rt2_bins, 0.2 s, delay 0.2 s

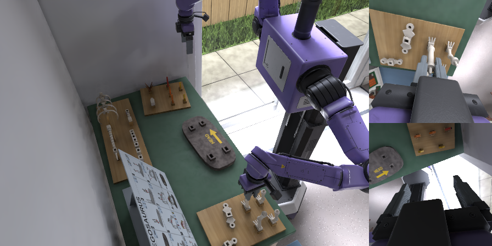R 429 -290 1114, 0 0 -100, 0 -100 0, 94. L 363 407 914, 0 0 -100, -99 -17 0, 17. Base. Camera 661 829 1822, -12 -67 -74, -98 22 -4

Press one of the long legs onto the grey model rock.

0 128 128 128 128 128 128 0 128 128 139 128 128 128 255 128 128 128
